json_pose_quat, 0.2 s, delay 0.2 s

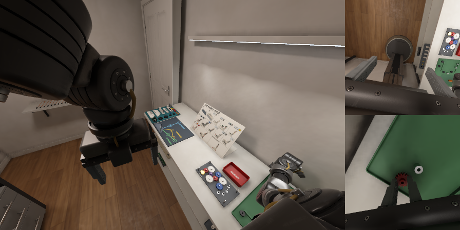R 227 -774 27, 0 0 -100, -84 54 0, 22. L 316 -1 537, 0 0 -100, 0 -100 0, 110. Base. Head -23 34. Camera 132 -35 799, 76 -32 -57, -39 -92 0
{"right": {"position": [0.227, -0.774, 0.027], "rotation": [0.001, 0.481, -0.877, 0.001], "gripper": 0.022}, "left": {"position": [0.316, -0.001, 0.537], "rotation": [0.000, 1.000, 0.001, 0.000], "gripper": 0.110}, "base": [0.000, 0.000, 0.000], "head": [-0.399, 0.601]}

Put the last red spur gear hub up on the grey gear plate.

{"right": {"position": [0.227, -0.773, 0.029], "rotation": [0.001, 0.483, -0.876, 0.000], "gripper": 0.000}}
